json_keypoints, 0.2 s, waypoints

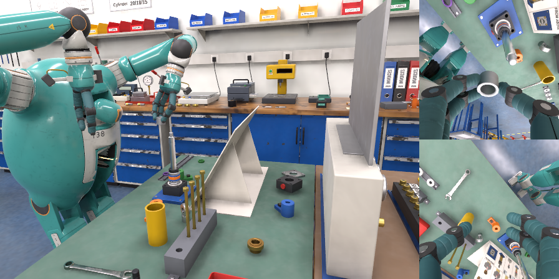R 323 -276 308, 0 0 -100, -77 64 0, 48, tips 0 -33 146, 12 33 147, -12 32 146. L 363 15 273, -23 -34 -91, 82 -57 0, 21, tips 0 19 145, 12 -20 147, -12 -18 146. Base. Camera 843 -850 457, -33 91 -26, 94 33 -4
{"right": {"points": [322.5, -276.6, 427.9, 349.1, -297.8, 307.9, 296.3, -254.3, 308.0], "thumb": [0.0, -33.4, 145.5], "index": [11.5, 32.6, 146.8], "middle": [-11.5, 31.7, 146.4]}, "left": {"points": [390.4, 55.2, 382.4, 379.9, 3.4, 272.8, 346.0, 26.6, 272.7], "thumb": [0.0, 19.5, 144.9], "index": [11.5, -19.5, 146.6], "middle": [-11.5, -17.9, 146.2]}, "base": [0.0, 0.0, 0.000]}

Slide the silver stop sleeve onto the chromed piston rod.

{"right": {"points": [323.5, -276.0, 428.7, 349.9, -297.1, 308.7, 297.4, -253.9, 308.8], "thumb": [0.0, -33.4, 145.3], "index": [11.5, 32.5, 146.7], "middle": [-11.5, 32.3, 146.5]}, "left": {"points": [427.2, 48.1, 375.0, 413.5, -0.4, 265.4, 391.2, 13.0, 265.3], "thumb": [0.0, 5.6, 139.9], "index": [11.5, -8.4, 143.2], "middle": [-11.5, -8.0, 143.2]}, "base": [0.0, -0.3, 0.000]}
